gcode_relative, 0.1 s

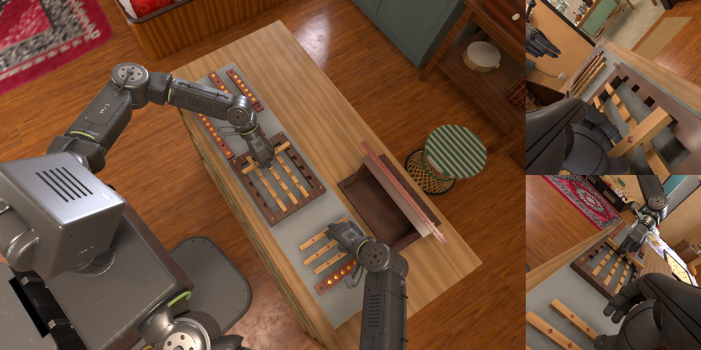R 459 -267 151, 0 1 -100, 18 98 1, 22, tips 13 22 105, 19 56 106, 5 56 105, -8 34 56, -18 33 50. L 494 69 62, 11 -3 -99, 17 99 -1, 11, tips 12 -26 105, 18 -49 104, 3 -49 104, -8 -34 55, -17 -33 50. Base. Camera 215 -252 1041, 24 27 -93, 74 -68 -1

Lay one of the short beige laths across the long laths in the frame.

T2 G91 G1 X0.1 Y-0.7 Z-2.1 A0.0 B0.0 C0.0 S0.0
